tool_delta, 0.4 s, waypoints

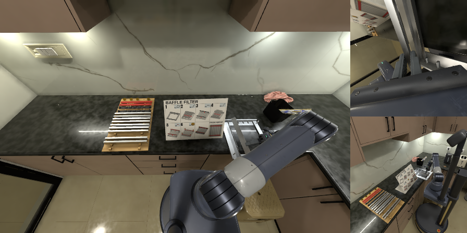R 469 705 326, -82 57 -2, 57 82 1, 11. Base. Head 0 52. Camera 787, 0 78 62, 100 0 0

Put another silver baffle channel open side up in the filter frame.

R501513507500500500489 B500500500 E500500
